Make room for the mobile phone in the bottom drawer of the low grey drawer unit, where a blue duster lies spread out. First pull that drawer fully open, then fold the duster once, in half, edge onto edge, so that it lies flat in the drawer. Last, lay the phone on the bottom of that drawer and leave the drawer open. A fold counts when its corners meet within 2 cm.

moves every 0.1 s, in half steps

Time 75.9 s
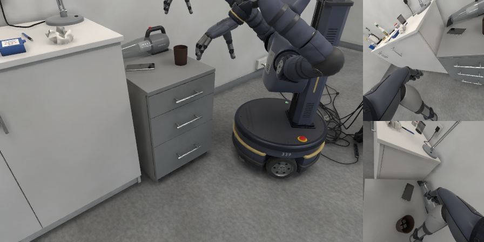C534 R493563578500600500401500513096t515488623i521606624m504606625r487607622l472604602e571561614 L526579473500600500599500488096t515512623i521394624m504394625r487393622l472396602e611577447

Lt500499500i500501500m500501500r500501500
R507500514 L499516506500502502500t500491501i500509501m500509500r500509500l500507504
R519498533 L499540512499506506500t500489501i500513501m500512500r500512500l500509505
R532498557e505480608 L498566518500510508500t500485501i500514501m500512500r500512500l501509504
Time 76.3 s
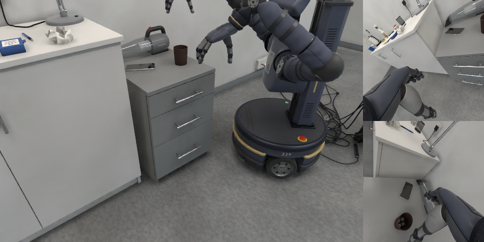C534 R496563583500600500401500513096t515488623i521606624m504606625r487607622l472604602e570560622 L526585475497600500599503485083t515503624i521405625m504403625r488403622l472403606e611581445

R544500574e516480625 L496588524500512510500t500487500i500512500m500512500r500512500l501510504
R548502583e520488622 L495598528499514514500t500487500i500511500m500512500r500512500l500508503
R548502583 L495598530499514514500t500487500i500511500m500512500r500512500l500513502
R547500581 L495598530499514512500t500487500i500512500m500512500r500512500l500513500e430680502
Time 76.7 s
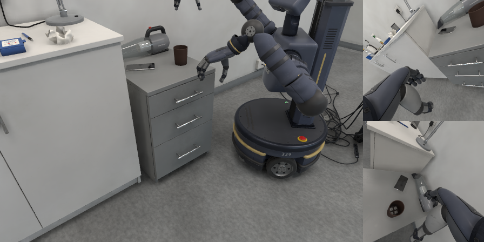C534 R506564601499600500401499513096t515488623i521606624m504606625r487607622l472604602e574557648 L524606481487599500596513475053t515487624i521420626m504418625r488418622l473417610e604609438

R548500583 L495602530499514512500t500490500i500512500m500512500r500512500l500510499e439676525
R551500588 L497606528499514512500t500492500i500506500m500510500r500510500l500508499
R553500589 L497604528499516512500t500498500i500505500m500505500r500505500l500505500
R551502588 L495604528499516512500t500498500i500502500m500503500r500503500
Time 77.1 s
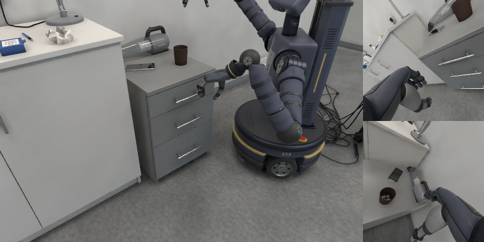C534 R517564620499600500401499513096t515488623i521606624m504606625r487607622l472604602e582560668 L523629487477597502591522464034t515478624i521429626m504429625r488428622l472427609e595646446

R551500588 L495606528499514514500i500503500
R552500586 L495606530497514514500t500491498i500505499m500503499
R550500584 L495604530497514514500t500498500i500500499m500501500
R542500576e546516550 L495606530499516512500i500499500
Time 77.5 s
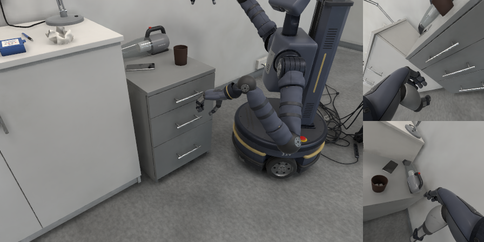C534 R528564639500600500401500513096t515488623i521606624m504606625r487607622l472604602e592565684 L522652493467594504583531454027t515474624i521432625m504431625r488430622l473427609e605670459

R531500559e547506536 L495606528499516512500t500503501
R520500536e534500522 L495606528499514514500m500499500
R511500515e516498510 L495606528499514514500
L495606528499514514500
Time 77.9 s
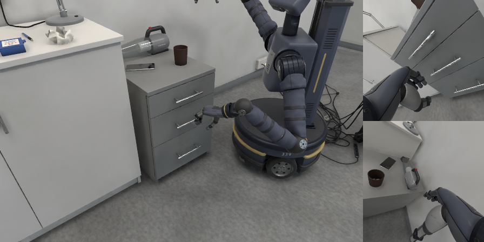C534 R532564645500600500401500513096t515488623i521606624m504606625r487607622l472604602e599566689 L520673499460591507575537446030t515476624i521430625m504430625r488430622l473427609e620683473

L495606528499514514500
L495606530499516514500
L495604530501516515500e537518542
L495604528501514515500e528516539
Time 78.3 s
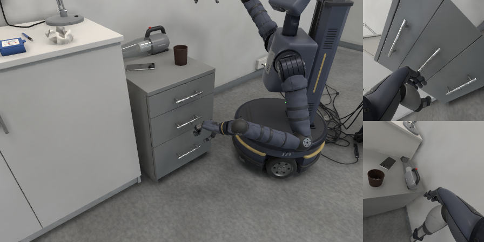C534 R532564645500600500401500513096t515488623i521606624m504606625r487607622l472604602e599566689 L519699506450586513563546437031t515476624i521430625m504430625r488430622l473427609e631688483

L495602528499514514500e519512531
L494590523497512512500e509508525
L496572518498510510500e501508521
L499546512501508506500
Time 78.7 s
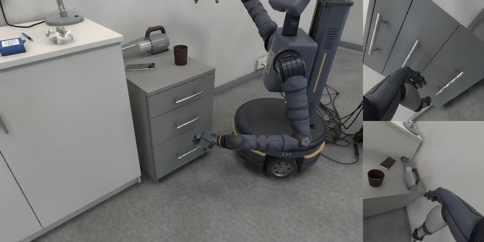C534 R532564645500600500401500513096t515488623i521606624m504606625r487607622l472604602e599566689 L518717511445582516554550432031t515476624i521430625m504430625r488430622l473427609e634690489

L501520506
hold
hold
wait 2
L492512515
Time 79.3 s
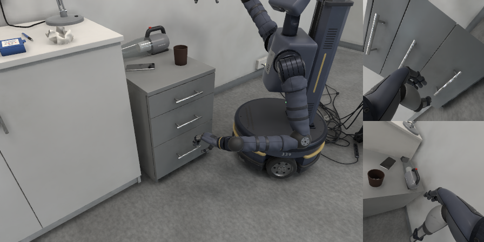C534 R532564645500600500401500513096t515488623i521606624m504606625r487607622l472604602e599566689 L518718511445581517553550432031t515476624i521430625m504430625r488430622l473427609e634690490

L486528532498498501500
L482544549
L478552558500498500500
L476552556500498500500
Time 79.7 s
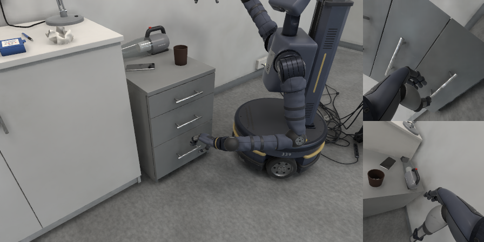C534 R532564645500600500401500513096t515488623i521606624m504606625r487607622l472604602e599566689 L514727521444581516553550432031t515476624i521430625m504430625r488430622l473427609e630693497

L479546544e479506511
L480538530500498500500e480502497
L482532516
L483528510
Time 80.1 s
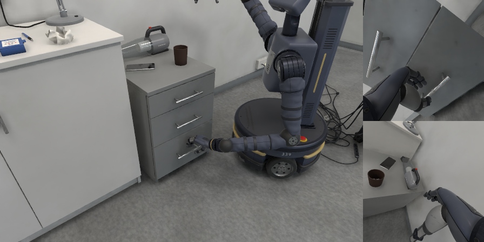C534 R532564645500600500401500513096t515488623i521606624m504606625r487607622l472604602e599566689 L510735528444581515554550432031t515476624i521430625m504430625r488430622l473427609e625695499

L482526506t500495500i500504500m500504500r500504500l500504500
L480526506i500505500m500505500r500505500l500505500
L483524504t500495500i500505500m500505500r500505500l500505500
L491516504t500495500i500505500m500505500r500505500l500505500
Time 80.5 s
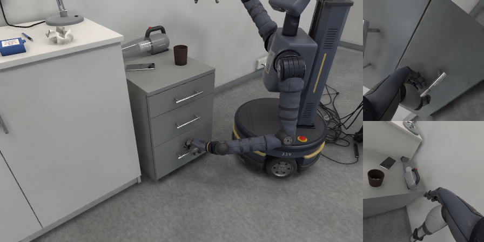C534 R532564645500600500401500513096t515488623i521606624m504606625r487607622l472604602e599566689 L506741530444581515554550432022t515471624i521435625m504434625r488434622l472432609e620696501

Lt500496500i500505500m500505500r500505500l500505500
L500500500t500496500i500505500m500505500r500505500l500505500
Lt500495500i500506500m500505500r500505500l500505500
Lt500495500i500506500m500505500r500505500l500505500
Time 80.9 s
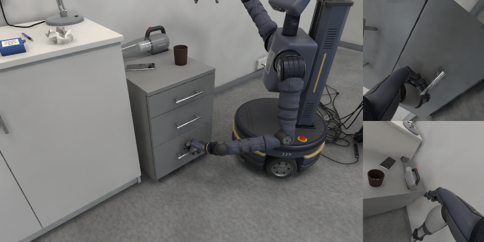C534 R532564645500600500401500513096t515488623i521606624m504606625r487607622l472604602e599566689 L505742530444581515554550432012t515467625i521440626m504439625r488439622l472437609e620696502

Lt499500500i500506500m500505500r500505500l500505500
Lt500498499i500502499m500501499r500507500l500506500
Lt501482494i499508497m500504498r500505500l500505500
Lt504467485i499516493m500507496
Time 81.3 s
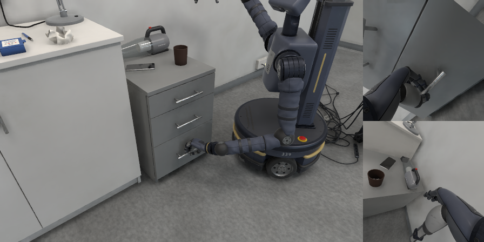C534 R532564645500600500401500513096t515488623i521606624m504606625r487607622l472604602e599566689 L505742530444581515554550432008t515466625i521444626m504442625r487447622l472445609e620696502

Lt505459477i499522489m501511494
L503498497t505461478r501506497
L515498481t505461478i498522489l500501500
L532498458i500523489m500512495
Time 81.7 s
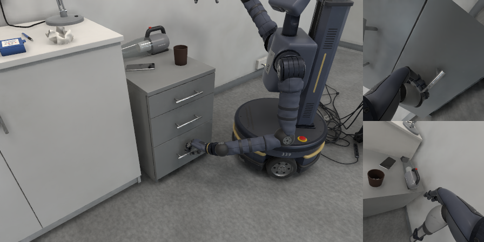C534 R532564645500600500401500513096t515488623i521606624m504606625r487607622l472604602e599566689 L506742529444581515554550432005t515462624i519443626m505442625r487446623l472446609e620696501

L553498434
L567498417
L572498412
L572498414
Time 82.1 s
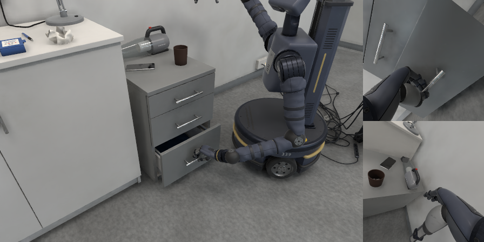C534 R532564645500600500401500512096t515488623i521606624m504606625r487607622l472604602e599566689 L516742515443581515554550432005t515462624i522443626m504441626r487445622l472447609e631693495

L569498418
L568498420
L571498418
L573498417
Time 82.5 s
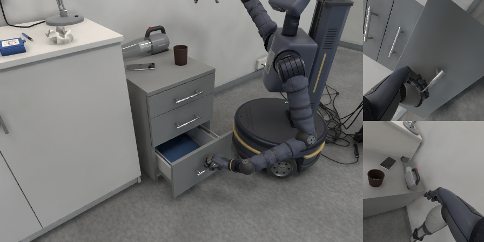C534 R532564645500600500401500513096t515488623i521606624m504606625r487607622l472604602e599566689 L532742495443581515554550432005t515462624i522443626m504441626r487445622l472447609e641688490

L573498417
L573500419
L573500419500500498500
L575500419
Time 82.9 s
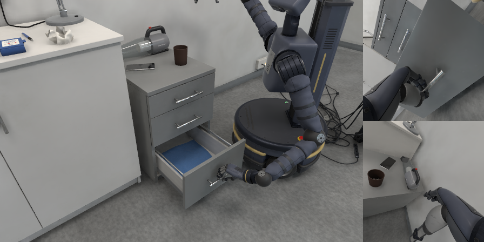C534 R532564645500600500401500513096t515488623i521606624m504606625r487607622l472604602e599566689 L546742477443581515554551432005t515462624i522443626m504441626r487446622l472447609e647684486

L575500419500502498500
L573500417
L573500417500504498500
R500500502 L573500417
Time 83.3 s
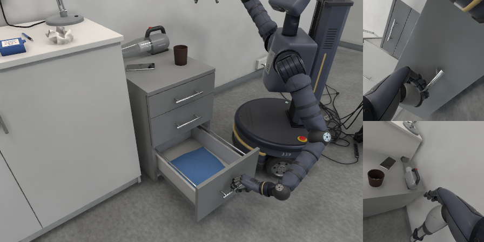C534 R532564645500600500401500513096t515488623i521606624m504606625r487607622l472604602e599566689 L560742459442580516552551431005t515462624i522443626m504441626r487446622l472447609e649680480

L568500422
L561502432
L547502449
L535502465
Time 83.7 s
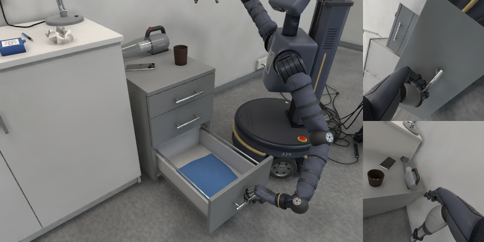C534 R532564645500600500401500513096t515488623i521606624m504606625r487607622l472604602e599566689 L572742444442580516552551431005t515462624i522443626m504441626r487446622l472447609e646677473

L526502475502502499500
L523502481
L517500490
hold
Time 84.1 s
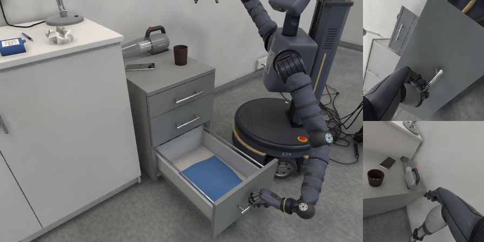C534 R532564645500600500401500513096t515488623i521606624m504606625r487607622l472604602e599566689 L575742440442579517551552431005t515462624i522443626m504441626r487446622l472447609e644675470

hold
L500500500500500500500
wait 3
R500500500 Lt504467483i498520491m501511495r501505498
L504500501t501485495i499509497m500505498r500502499
L506500501501500496500t500501500i501500500m500499500r500499500
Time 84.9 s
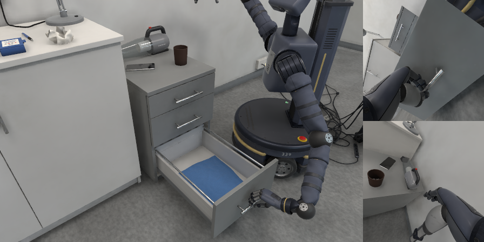C534 R532564645500600500401500513096t515488623i521606624m504606625r487607622l472604602e599566689 L575742440441579516551552431005t515462624i520442626m504441626r487446622l472447609e644676470

L506502501t500502500i501498500m500498500r500498500l500498500
L506502501t500503500i500497500m500497500r500496500l500496500
Lt501503499i500497499m500497499r500495500l500495500
Lt500510500i500491499m500491499r500487500l500489500
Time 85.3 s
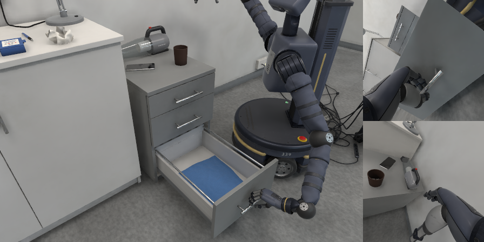C534 R532564645500600500401500513096t515488623i521606624m504606625r487607622l472604602e599566689 L576742440443580517551551431012t515465624i521438626m504437626r487443622l472443609e645675470

Lt500510500i500490498m500490499r500488500l500486500
Lt500508501i499493500m500495500
Li499498500l501493500
Lm500502500
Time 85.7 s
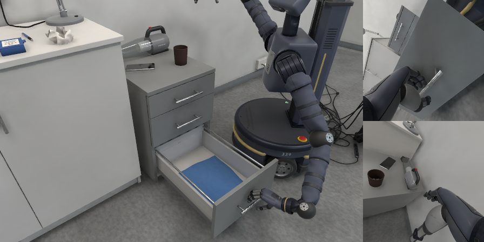C534 R532564645500600500401500513096t515488623i521606624m504606625r487607622l472604602e599566689 L576742440443580517551551431030t515475624i521430625m504430625r487431622l472429609e645675470

Li500501500
L500498500i500501500
L511482496
L527462492
L529434490497500493500
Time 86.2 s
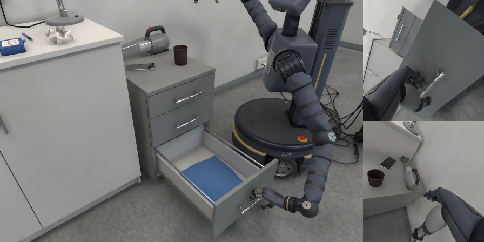C534 R532564645500600500401500513096t515488623i521606624m504606625r487607622l472604602e599566689 L579738439443580517552551431029t515475624i521431625m504431625r487431622l473429609e649674471

L521410491495502485500
L508396494493504476500e561432477
L494392499491506469500e546428470
L478396515491508467500e524454479
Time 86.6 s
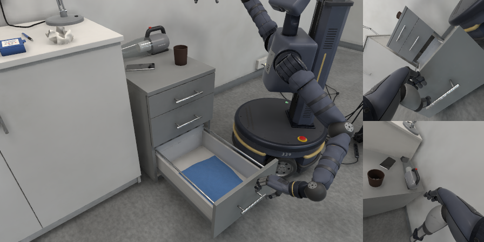C534 R532564645500600500401500513096t515488623i521606624m504606625r487607622l472604602e599566689 L581717437458590513557537427029t515475624i521431625m504431625r487431622l473429609e661660467

R500500500 L465408535493508470500e503486488
L456434557494508472500e487508495
L449460578497508477500e473526500
L444478588500506482500e470524497
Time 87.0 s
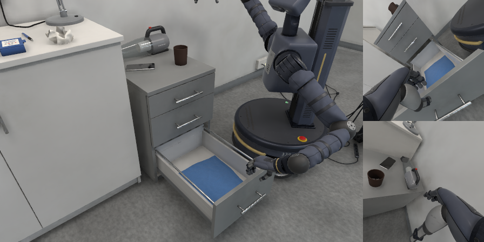C534 R532564645500600500401500513096t515488623i521606624m504606625r487607622l472604602e599566689 L573703449479597510559521422029t515475624i521431625m504431625r487431622l473429609e659661465

L443490591502506484500e468512486
L445498594502508484500
L447508594502508484500
L453520594502506484500
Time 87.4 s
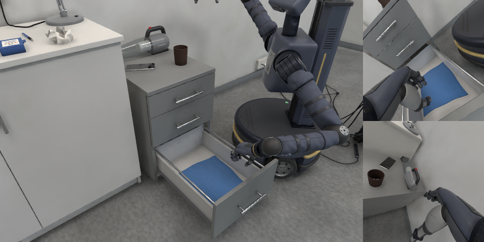C534 R532564645500600500401500513096t515488623i521606624m504606625r487607622l472604602e599566689 L562702470493599511557513419029t515475624i521431625m504431625r487431622l473429609e651662461

L457532593503506486500
L464546590503506486500
L471556586501506486500
L479566581501506486500
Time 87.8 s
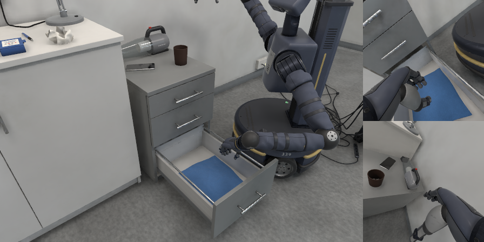C534 R532564645500600500401500513096t515488623i521606624m504606625r487607622l472604602e599566689 L554712489505599512554507416029t515475624i521431625m504431625r487431622l473429609e640665458

L483574578503506488500
L488578575503506488500
L488578575501504488500
L489576573501504488500
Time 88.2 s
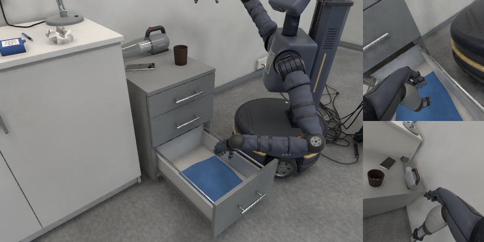C534 R532564645500600500401500513096t515488623i521606624m504606625r487607622l472604602e599566689 L552728506516598512551503414029t515475624i521431625m504431625r487431622l473429609e630673462

L488572569502506490500
L490560559502504492500
L494544544501502494500
L496526524501502496500
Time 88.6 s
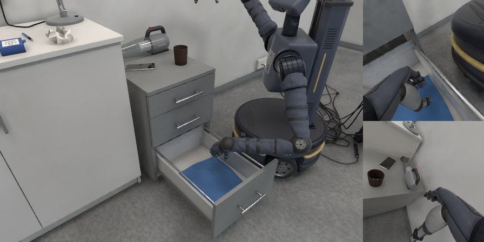C534 R532564645500600500401500513096t515488623i521606624m504606625r487607622l472604602e599566689 L550741519524596513548500412029t515475624i521431625m504431625r487431622l473429609e622681469

hold
hold
L500498500
hold
Lt500503500i500496501m500502499
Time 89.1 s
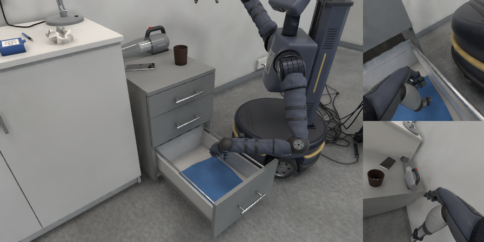C534 R532564645500600500401500513096t515488623i521606624m504606625r487607622l472604602e599566689 L550743520524596513548500412029t515475624i521431625m504431625r487431622l473429609e621681470

Lt500512502i499485503m501514490r501507497l500503499
Lt499525501i496474501m501524472r502526478l504518492
Lt500531499i495471498m502523461r502528461l507531474
Lt500526497i496478496m501511462r502518454l505528458
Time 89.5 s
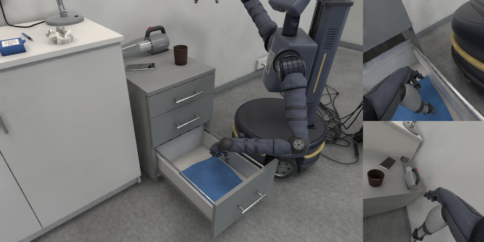C534 R532564645500600500401500513096t515488623i521606624m504606625r487607622l472604602e599566689 L550742520524596513548500412052t515498626i518406627m505454598r489455601l476448600e621681470

Lr501506469l502514464
Lm501501492l500502477
Lm500500497r500500497
Lr500500498
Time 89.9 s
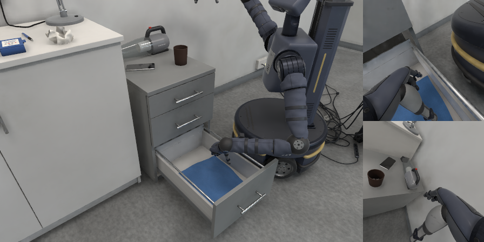C534 R532564645500600500401500513096t515488623i521606624m504606625r487607622l472604602e599566689 L550742520524596513548500412071t515512623i516396624m506457575r490460570l479462561e621681470

Lm500499498r500500498l501500498
Lr500500498
Lr500500498l500499499
hold
hold
Lr500499499
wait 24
L495506511t500488501i499507501
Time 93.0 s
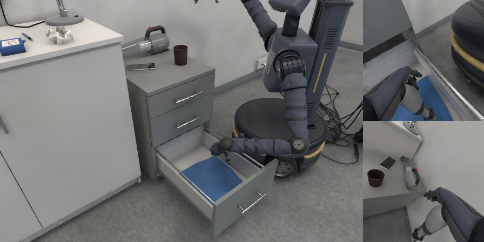C534 R532564645500600500401500513096t515488623i521606624m504606625r487607622l472604602e599566689 L550742520524596513548500412071t515512623i516396624m506456575r490460566l479461560e621681470

L491514522498500501500t500483501i499512501
L490516526497500503500t500485501i500512501
L490516524t500487500i500507499e494516523
L488516526499500504500t500486500i500508499
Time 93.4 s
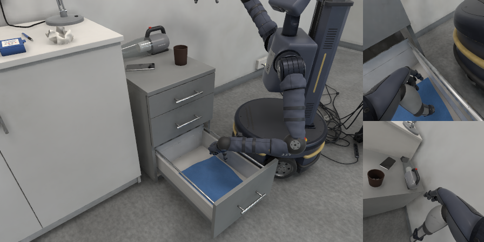C534 R532564645500600500401500513096t515488623i521606624m504606625r487607622l472604602e599566689 L548746525523597512548499412047t515495624i515409626m506456575r490460566l479461560e619684474

L490516526499500504500t500487500i500510500
L490516526t500490500i500512500
L488514526499500504500t500498500i500511500
L488514526497500503500t500499500i500505500
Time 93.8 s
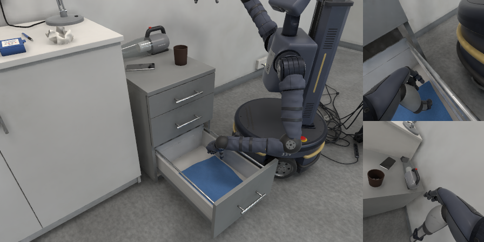C534 R532564645500600500401500513096t515488623i521606624m504606625r487607622l472604602e599566689 L545749531520597511547500412028t515482624i515422626m506456575r490460566l479461560e617687479

L490516524497500503500t500499500i500504500
L491522520t501493499i501508499m500500499r500500499l500500499
L494528515t500498500i500502500m500500499l501500500
L496530507t501493499i501508499l500500499
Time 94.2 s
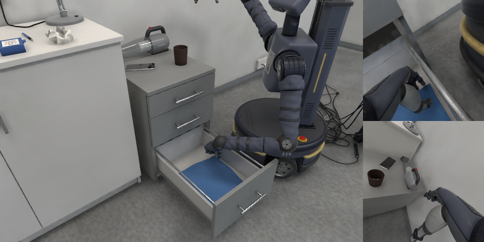C534 R532564645500600500401500513096t515488623i521606624m504606625r487607622l472604602e599566689 L543754535519598510547499412020t515478624i516429625m506457574r490460566l479461559e615689483

L499530504t499502500i499497500m500500501l500500501
L500518502t500502500m500500501
L500506500
hold
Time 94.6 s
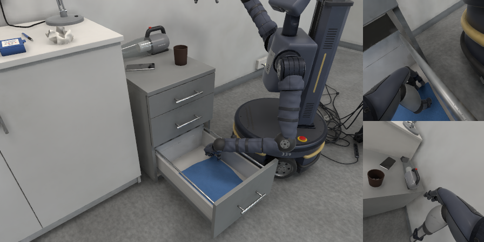C534 R532564645500600500401500513096t515488623i521606624m504606625r487607622l472604602e599566689 L543758536519598510547500412023t515480624i515426625m506457574r490460566l478461560e614690484

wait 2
L500502498
L502504499
L502504500
hold
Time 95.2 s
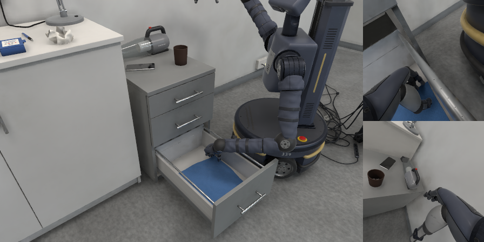C534 R532564645500600500401500513096t515488623i521606624m504606625r487607622l472604602e599566689 L543759536519598510547499412023t515480624i515426625m506457574r490460566l478461560e614690484

L500502500
L500502500t500496500i500504500
hold
Lt500496500i500504500
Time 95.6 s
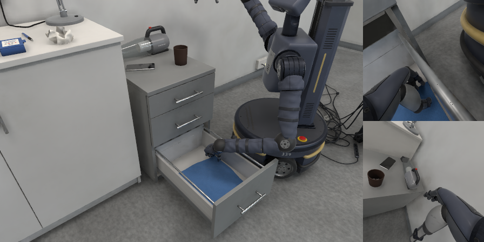C534 R532564645500600500401500513096t515488623i521606624m504606625r487607622l472604602e599566689 L543759536519598510547499412020t515477624i515429625m506457574r490460566l478461560e614690485

Lt500496500i500504500
Li500504500
Lt500497500i500504500
Lt500497500i500504500
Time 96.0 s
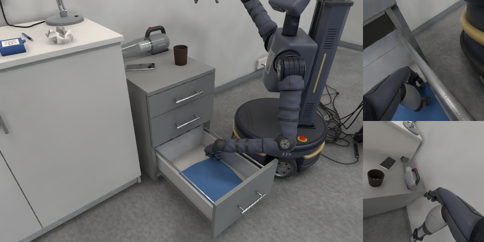C534 R532564645500600500401500513096t515488623i521606624m504606625r487607622l472604602e599566689 L543759536519598510547499412014t515474624i515433625m506457574r490460566l478461560e614690485

Lt500497500i500504500
Lt499497500i500504500
Lt499497500i500504500
Lt499497500i500504500
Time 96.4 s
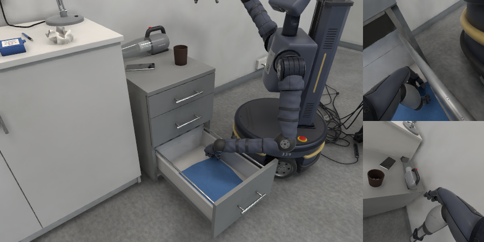C534 R532564645500600500401500513096t515488623i521606624m504606625r487607622l472604602e599566689 L543759536519598510547499412008t515470624i515437625m506457574r490460566l478461560e614690485

Lt500497500i500505500
Lt500497500i500505500
Lt500496500i500505500
Li500505500
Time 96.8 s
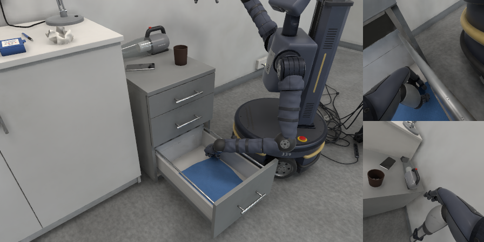C534 R532564645500600500401500513096t515488623i521606624m504606625r487607622l472604602e599566689 L543759536519598510547499412002t515467624i516443626m506457574r490460566l478461560e614690485

Lt500496500i501505500
Lt500496500i501505499
Lt500496500
L500502500t500496500i500502500
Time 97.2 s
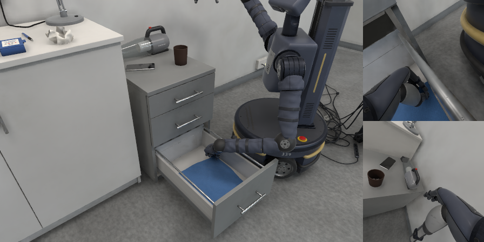C534 R532564645500600500401500513096t515488623i521606624m504606625r487607622l472604602e599566689 L543759536519598510547499412000t515462624i517449625m506457574r490460566l478461560e614690485

Lt500496500
L500502500t500496500i500504499
L500502500t500495500i501505498
Lt500494500
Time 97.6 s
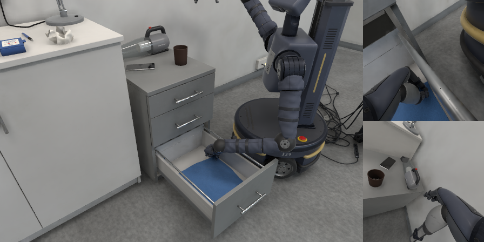C534 R532564645500600500401500513096t515488623i521606624m504606625r487607622l472604602e599566689 L543760536519598510547499412000t515460625i517449625m506457574r490460566l478461560e614690485

Lt500493499
Lt500493499i500503499
L500502500
hold
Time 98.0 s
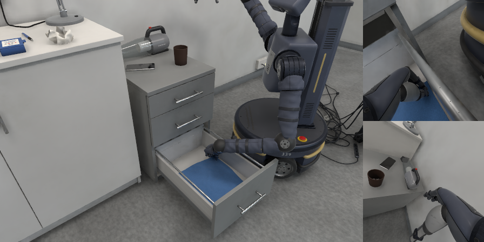C534 R532564645500600500401500513096t515488623i521606624m504606625r487607622l472604602e599566689 L543760536519598510547499412000t514458626i516447626m506457575r490460566l478461560e614690485

Lt501493498i500502499
Lt501487496i501507497m500500499r500500499l501500499
L503488497t502482494i502513495m500500497r500500497l501500497
L506468491498498500500t502481493i503517494
